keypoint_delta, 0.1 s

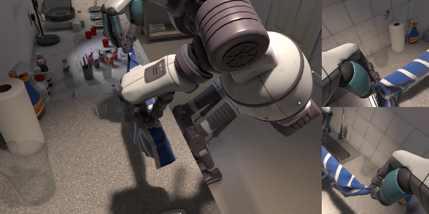R -90 329 672, 3 99 -10, -81 -3 -59, 0, tips 20 51 152, 31 65 155, 7 59 151. L -22 364 423, -1 96 27, 99 -2 10, 0, tips 19 -48 154, 30 -63 155, 6 -56 153. Camera 832, 1 63 78, 100 -1 0

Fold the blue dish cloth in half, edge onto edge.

R499487493500500500500500500t506530486i497477489m500496498 L499547495495493522495493521t507466485i498525489m501507496
